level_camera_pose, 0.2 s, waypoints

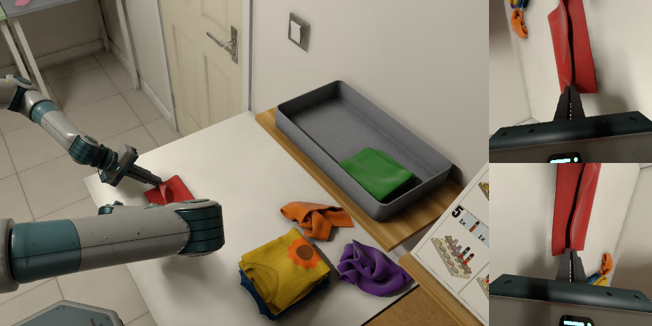R -180 1065 724, 57 73 37, 62 -68 40, 4. L -287 1069 927, 69 71 15, -63 69 -37, 3. Base. Camera 1115, 0 73 69, 100 0 0
R455766431557573537562432540004 L428767482569571515437569463003 B500500500

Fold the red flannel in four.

R452770429559571538559429538006 L426770480571568517440572465000
